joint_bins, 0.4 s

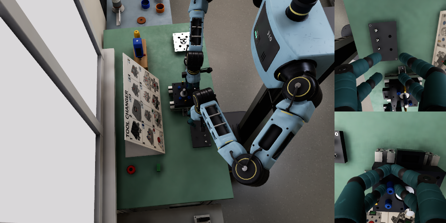R joints 56 34 -102 106 51 -70 -14, 333 -90 926, 1 1 -100, -10 99 1, 0, tips 19 -4 130, 19 7 130, -19 12 131, -19 -12 131. L joints 56 50 -88 124 -122 82 71, 333 145 1017, 0 0 -100, 100 -8 0, 26, tips 19 21 131, 19 -21 131, -19 -21 131, -19 21 131. Torso joints 917. Base. Camera 482 577 2106, -1 -41 -91, -100 8 -2

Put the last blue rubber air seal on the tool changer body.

127 128 128 126 127 129 127 0 128 128 128 128 128 128 128 128 128 128 128 128 128 128 128 128 128 128 128 60 128 128 128 128 128 128 128 128 128 128 128 128 128 128 128 128
